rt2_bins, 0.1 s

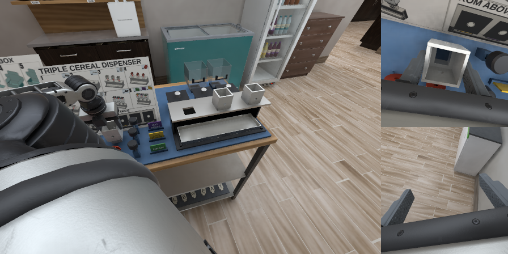R 413 -356 462, 77 -36 -53, -18 -92 36, 110. L 158 571 87, 11 18 -98, 87 -50 0, 57. Base. Head 45 46. Camera 97 57 511, 49 49 -72, 71 -71 0

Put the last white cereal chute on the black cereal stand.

0 128 128 128 128 128 128 0 128 128 130 128 128 128 145 128 128 128 128 128
